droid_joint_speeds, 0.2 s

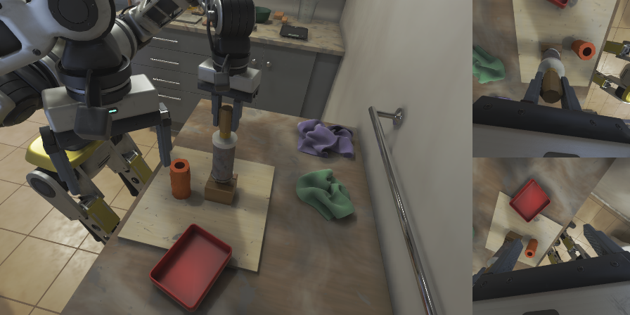R joints 141 60 -111 96 -63 110 78, 386 -329 297, 0 0 -100, -67 -74 0, 110. L joints 128 -11 -118 56 -40 87 141, 456 -80 239, 0 0 -100, -100 8 0, 31. Torso joints 380. Base. Camera 594 -552 572, -17 73 -66, 95 29 8

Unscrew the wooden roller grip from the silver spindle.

[0.00, 0.00, 0.00, 0.00, 0.00, 0.00, 0.00, 0.00, 0.11, -0.06, -0.21, 0.00, 0.24, -0.08, 1.40, 0.80, 0.000, 0.000, 0.000, 0.00]
